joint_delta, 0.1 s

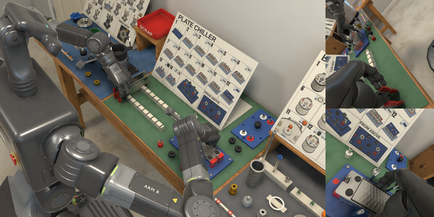R joints 66 59 -76 119 41 -67 63, 478 -225 49, 0 3 -100, 100 4 0, 55, tips 15 11 124, 23 81 125, 6 81 125, -10 43 56, -22 42 51. L joints 73 64 -83 119 92 -49 -41, 387 165 55, 14 1 -99, -5 100 0, 14, tips 15 -33 124, 24 -61 126, 6 -61 126, -10 -40 66, -21 -39 59. Torso joints 252. Base. Camera -105 -747 1103, 41 53 -75, 79 -61 0

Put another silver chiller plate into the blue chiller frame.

R499499500499498500501485t501511499i500494500m500494499r500499500l500500500 L498500499501498502500501t500500500i500500500m500500500r500500500l500500500 B500500500
